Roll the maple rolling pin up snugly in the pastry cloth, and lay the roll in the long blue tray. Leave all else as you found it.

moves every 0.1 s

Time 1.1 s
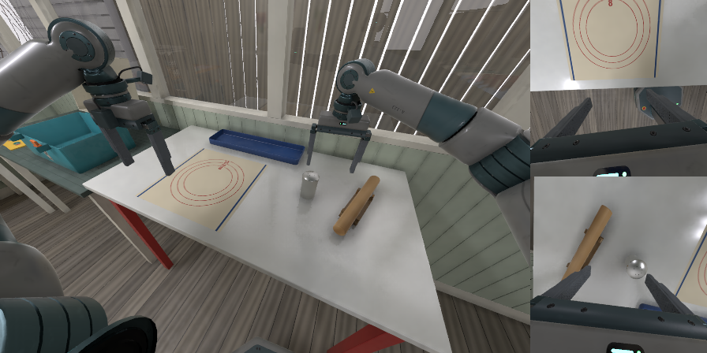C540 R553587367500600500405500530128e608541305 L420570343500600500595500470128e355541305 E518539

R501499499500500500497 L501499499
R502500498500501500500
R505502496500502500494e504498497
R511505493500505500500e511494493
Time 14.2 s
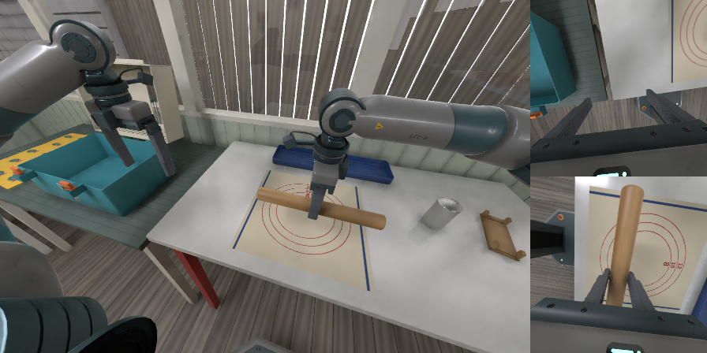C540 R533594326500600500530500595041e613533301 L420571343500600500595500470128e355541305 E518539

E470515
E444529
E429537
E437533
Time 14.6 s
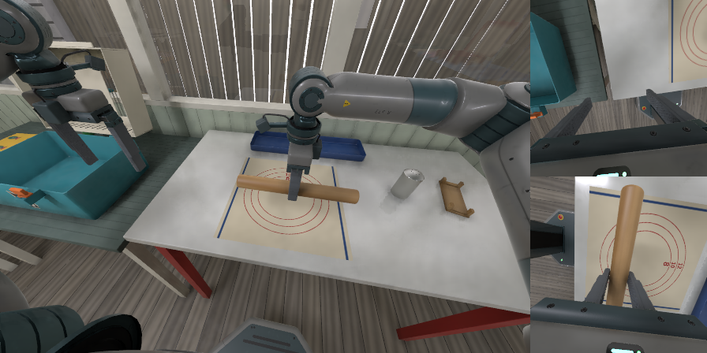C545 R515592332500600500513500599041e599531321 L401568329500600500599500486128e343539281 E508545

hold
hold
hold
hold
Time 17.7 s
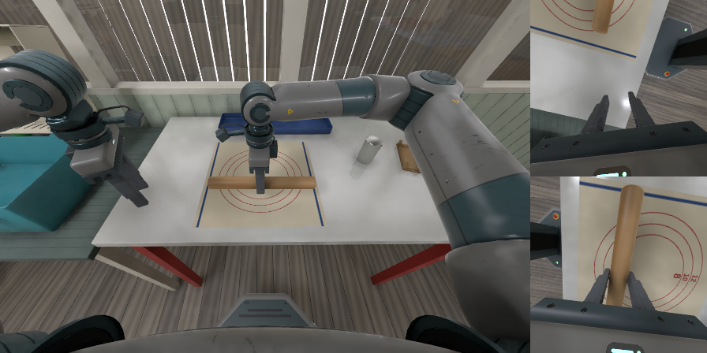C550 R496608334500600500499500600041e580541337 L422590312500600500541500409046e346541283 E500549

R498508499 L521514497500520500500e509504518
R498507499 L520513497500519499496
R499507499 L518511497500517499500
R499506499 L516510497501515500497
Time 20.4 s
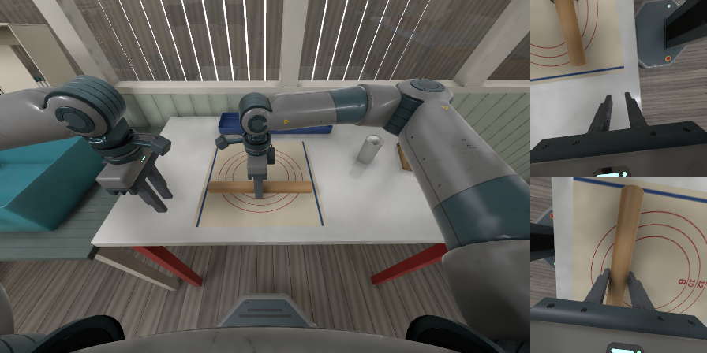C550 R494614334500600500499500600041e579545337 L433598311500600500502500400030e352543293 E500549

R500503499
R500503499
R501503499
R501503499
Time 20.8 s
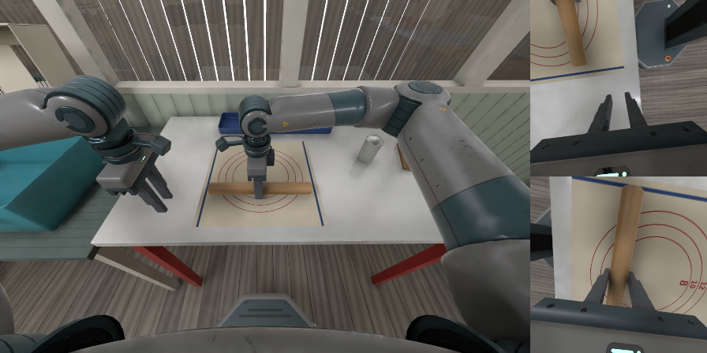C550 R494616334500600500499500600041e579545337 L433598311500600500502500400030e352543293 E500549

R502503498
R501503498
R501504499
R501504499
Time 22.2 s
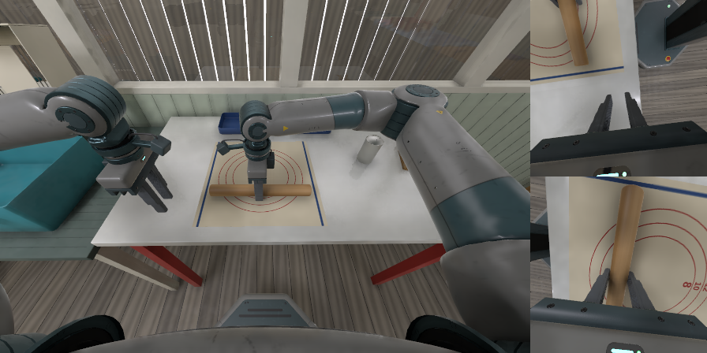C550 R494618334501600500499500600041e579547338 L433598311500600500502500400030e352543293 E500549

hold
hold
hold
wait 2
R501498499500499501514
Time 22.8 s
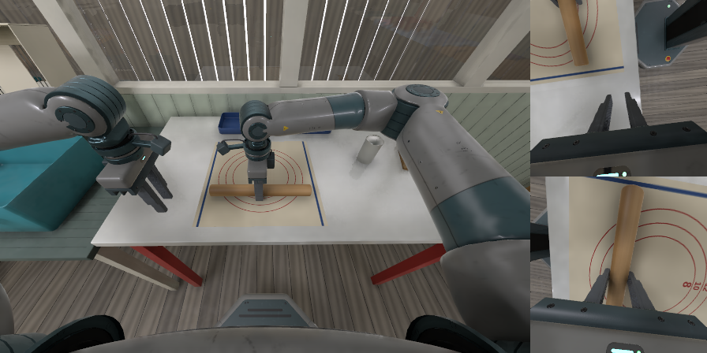C550 R495618334500600500499500600041e579547337 L433598311500600500502500400030e352543293 E500549

R501499499500499501513
hold
R501499499500500500505
hold
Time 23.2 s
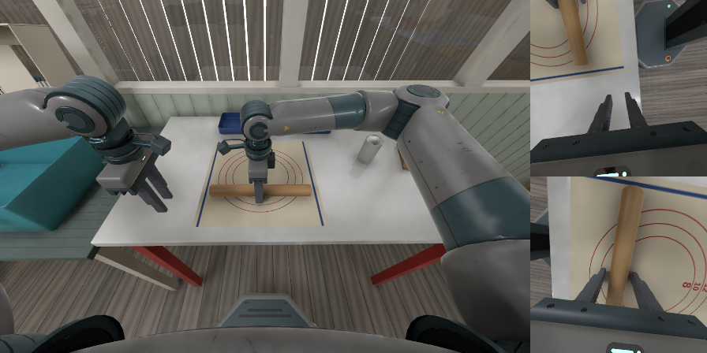C550 R495618334500600500498500600060e579547337 L433598311500600500502500400030e352543293 E500549

hold
R501493499
R501486499
R502477499
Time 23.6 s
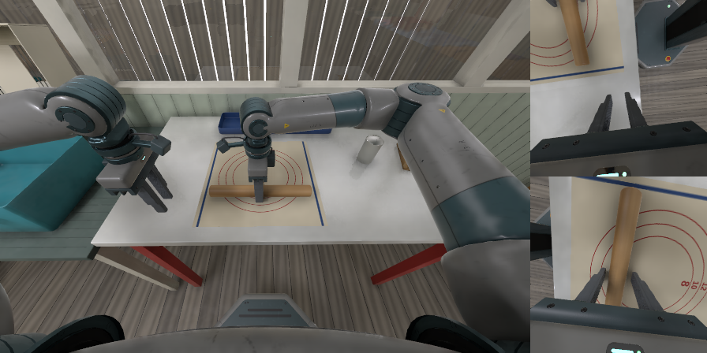C550 R495616334500600500498500600060e579546337 L433598311500600500502500400030e352543293 E500549

R503471498
R506470497
R509474496500500500497
R514482493500500500507 L504500499
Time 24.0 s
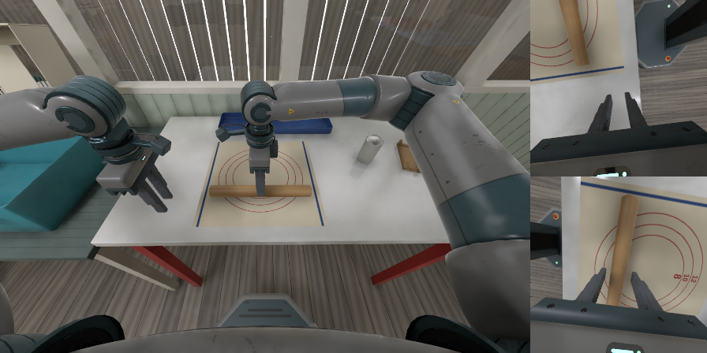C550 R496607334500600500498500600057e581541337 L433598311500600500502500400030e352543293 E500549

R520490487500500500490 L509502499
R529496479500500500493 L516505499
R537498471500500500497 L522508499
R538500468 L529511499
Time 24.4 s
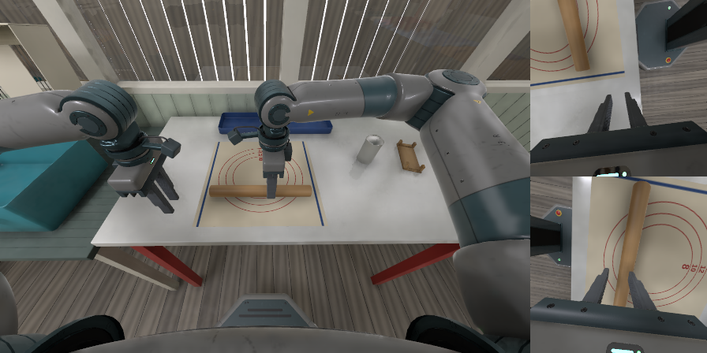C550 R504606328500600500498500600045e588540335 L437599311500600500502500400030e355544297 E500549

R535501469500500500495 L535514500
R528503473 L540518500
R523504477499500500496 L542521500
R518507480 L543521499
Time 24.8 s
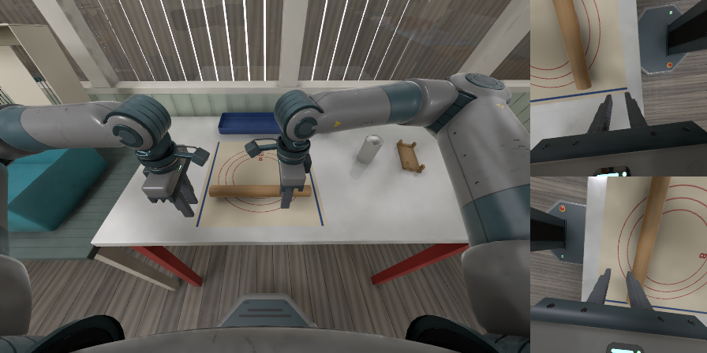C550 R514607319499600500498500600036e597540332 L450606311499600500502500400030e365546308 E500549

R516510482499500500497 L543520498
R513514483 L542518497
R512517484e509509496 L539517498
R510517486 L535516499e535511523
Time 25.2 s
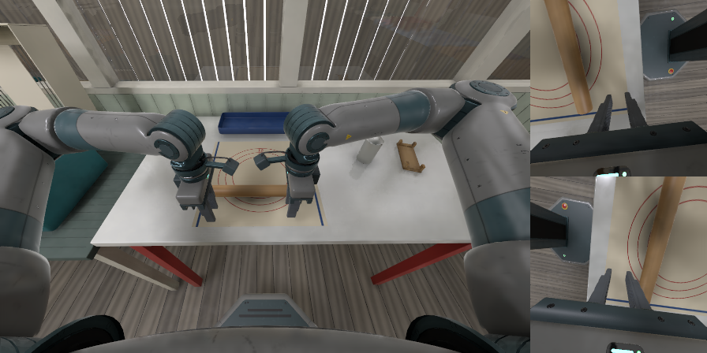C550 R518611314499600500498500600033e601542331 L463611311499600500502500400030e378550320 E500549

R509516488500500500496 L530515499
R506511491 L523511499
R505510494 L516508498
L509504499
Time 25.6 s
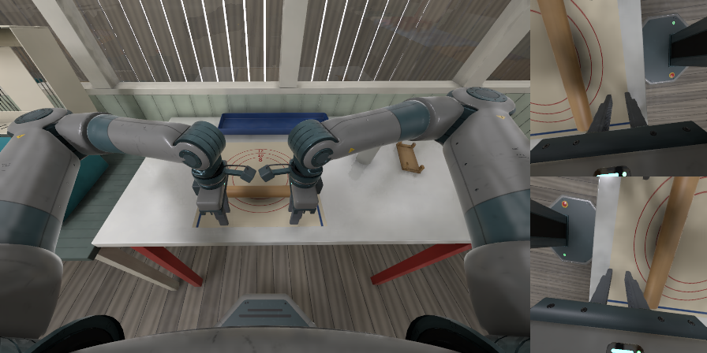C550 R520616311499600500498500600029e603546330 L470616311499600500502500400030e387554325 E500549

R501502498
hold
hold
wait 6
R499501500500500500506 L499501499500500500506
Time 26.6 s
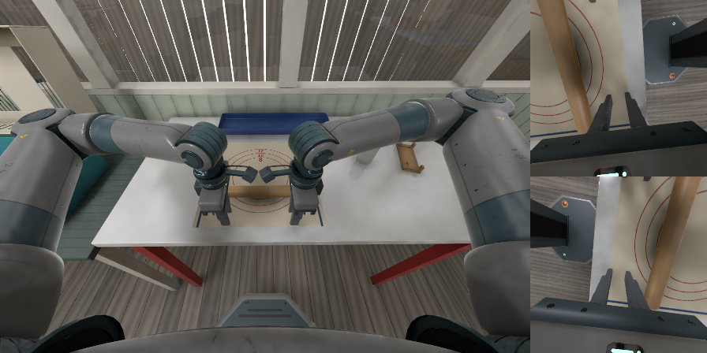C550 R520617311499600500498500600029e603546330 L471617311500600500502500400030e388555325 E500549

R499503500 L500503500
R500506501 L500506500
R500507501 L500507500
R500507502 L500507500
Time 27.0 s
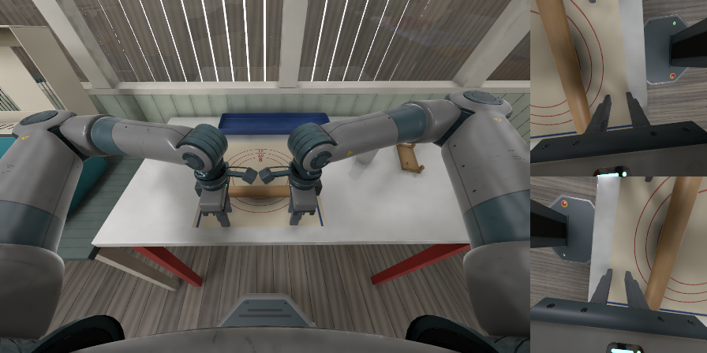C550 R520618312499600500498500600029e603547330 L471618311500600500502500400036e388556325 E500549

R500505501 L500505499
R500504500 L500504499
R500503499 L500503499
R500503499 L500503499
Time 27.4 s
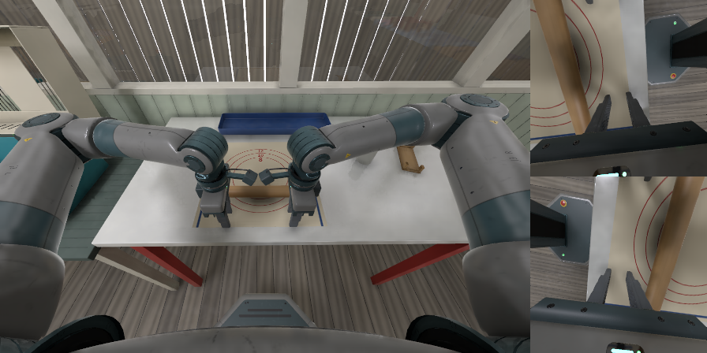C550 R520620312499600500498500600035e603549330 L471620311500600500502500400036e388557325 E500549

R500503499
L500502499
hold
R500502499
hold
R500502499500500500500
R500501499 L500501499
hold
hold
R500502499 L500502499
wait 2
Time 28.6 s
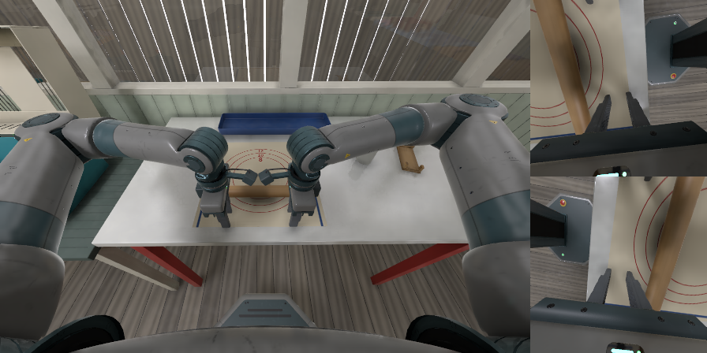C550 R520620312500600500498500600035e603549330 L471620312500600500502500400036e388557325 E500549

R500502499500500500497 L500502499500500500496
R500502500 L500502500
R500502501500500500494 L500502501500500500496
R501501502 L500501502
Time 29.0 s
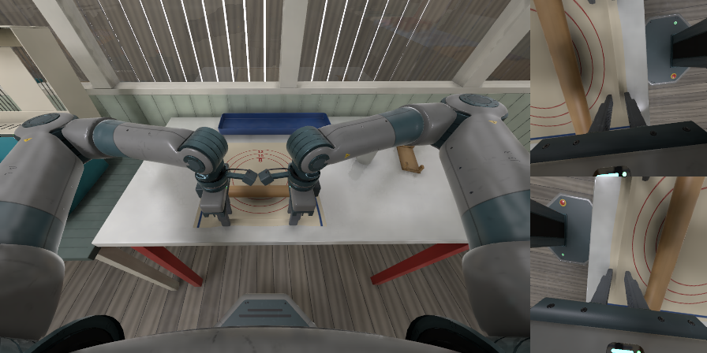C550 R520620313500600500498500600028e603549330 L471620312500600500502500400028e388557325 E500549

R501502502500500500497 L500502502500500500497
R501502502 L500502503
R500502502500500500496 L500502502500500500496
R500502502 L500502502
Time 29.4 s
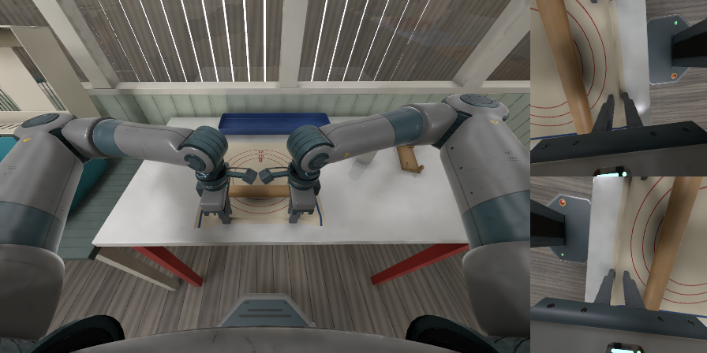C550 R520620313500600500498500600021e603549330 L471620313500600500502500400021e387557325 E500549

R500502502500500500497 L500501502500500500497
R500501502 L500502502
R500502502500500500496 L500502502500500500496
R500502502 L500502502
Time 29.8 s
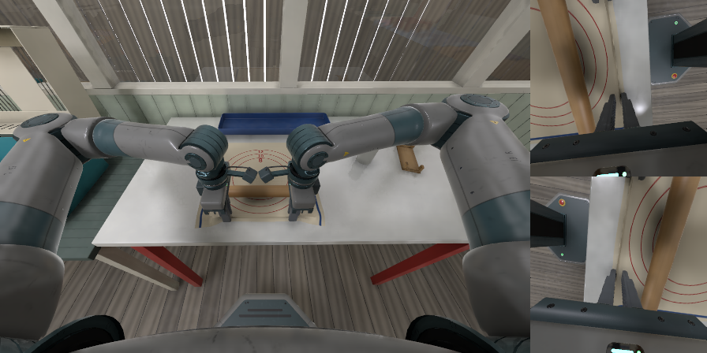C550 R520620314500600500498500600014e603549330 L471620313500600500502500400014e387557325 E500549

R500502502500500500496 L500502502500500500496
R501502502 L500501503
R501502502500500500497 L500502503500500500497
R501502502
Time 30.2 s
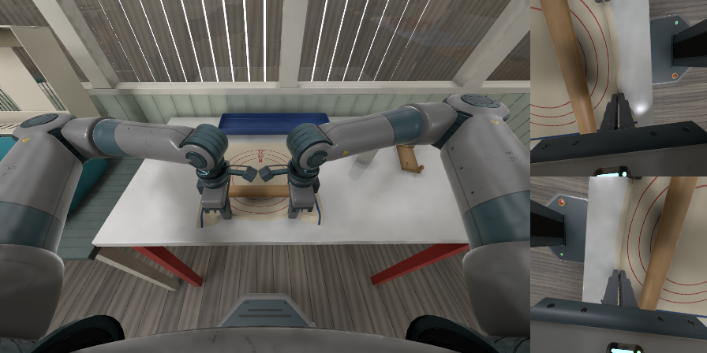C550 R520620315500600500498500600004e603549330 L471620314500600500502500400004e387557325 E500549

R500502502500500500497 L500502502500500500497
R500502502 L500502502
R500501502 L500501502
R500502502 L500502502
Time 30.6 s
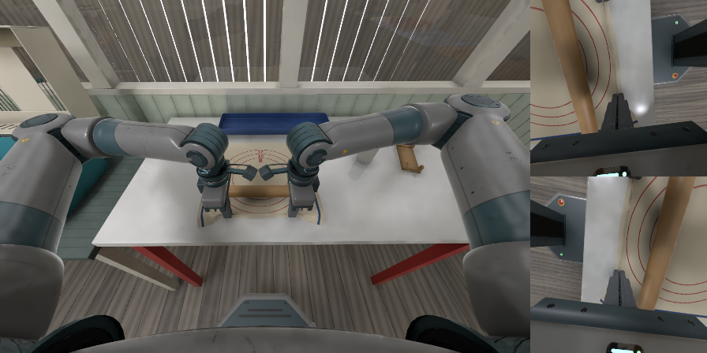C550 R520620316500600500498500600002e603549330 L471620315500600500501500400002e387557325 E500549

hold
hold
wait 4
R500499501 L499499501
R500496502499501500500 L499496502
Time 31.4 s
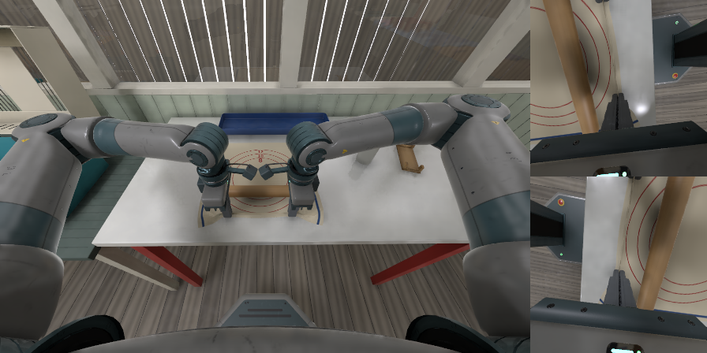C550 R520620316500600500498500600002e603549330 L471620315500600500501500400002e387557325 E500549

R500491502 L499491503499500500500
R500487502498501500500 L500487502498500500500
R500484501498500500500 L500484503497500500500
R500484502496500500500 L500484504496500500500
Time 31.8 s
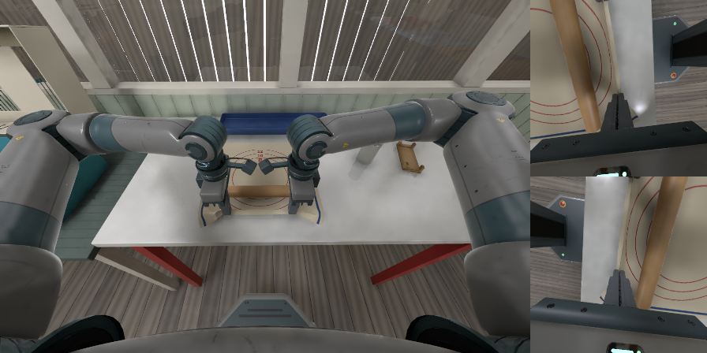C550 R520617317500600498499502600002e604547330 L470616316500600498501498400002e386555324 E500549

R500484504495500500500 L500485505495500501500
R500485505493500499500 L501485506494500501500
R501485507492500500500 L501484508492500500500
R500485509491500500500 L500484510491500500500
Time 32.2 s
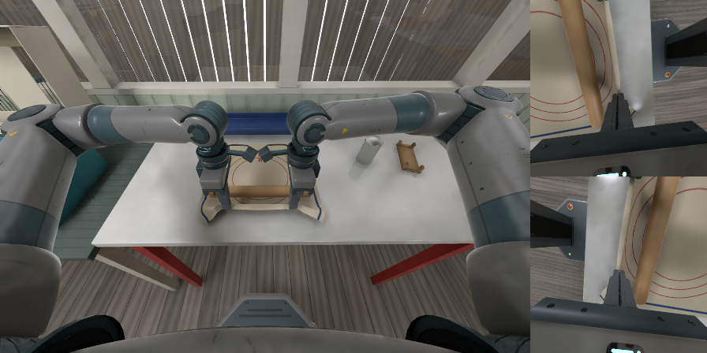C550 R520612319500600491499509600002e604545329 L470612318500600492501492400002e387552325 E500549

R500485512490500500500 L499485513490500500500
R500486514489500500500 L500486515489500500500
R500488515489500500500 L500488516489500500500
R500490516488500500500 L501490516488499500500
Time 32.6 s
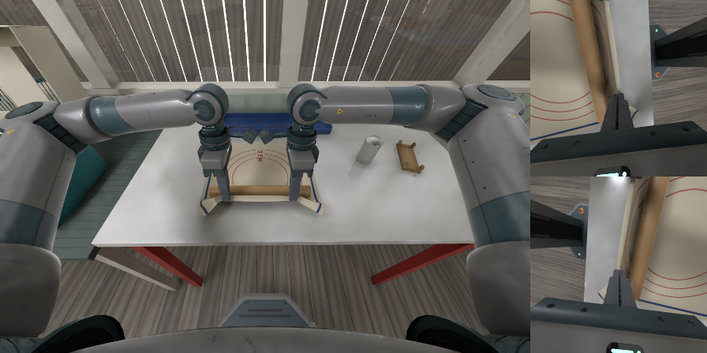C550 R520608322500598481499519598002e604544329 L470608322500598481501481402002e387551325 E500549

R500492517488500500500 L501492516488499500500
R500494518488500500500 L500494515488500500500
R500496518488500499500 L500496515488500500500
R500498517488500499500 L500498515488500500500e509500505
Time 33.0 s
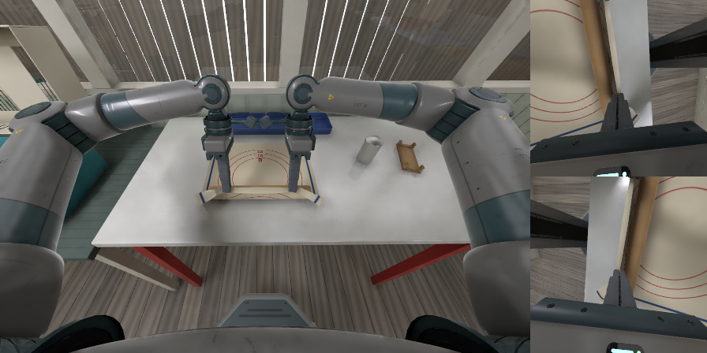C550 R520605329500594466499534594002e602546330 L470605328500594467502467406002e390552326 E500549

R500500515489500500500 L500500514489500500500e509496505
R500502514490500500500 L500501514490500499500
R499502513491500500500e488507505 L500502513492500500500e510498505
R500502512492500500500 L500502513493500500500
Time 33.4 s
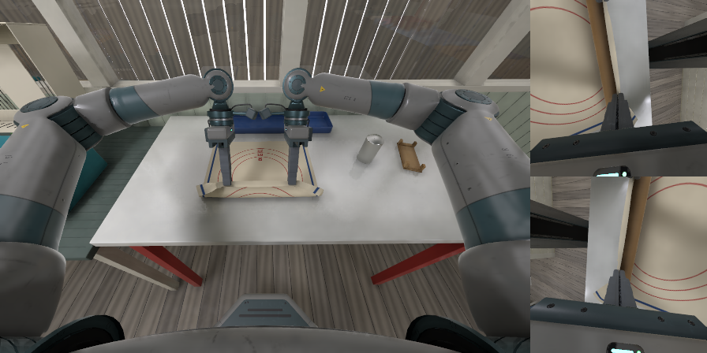C550 R520604334500589455499545589002e598548332 L470604333501589455501455411002e393550328 E500549

R500503512493500500500e488501505 L499503512493500500500e511501505
R501503510494500500500 L499503511494500500500e511499505
R501502508496500500500e491495503 L499502508495500500500e508494504
R500502506497500500500 L499502506
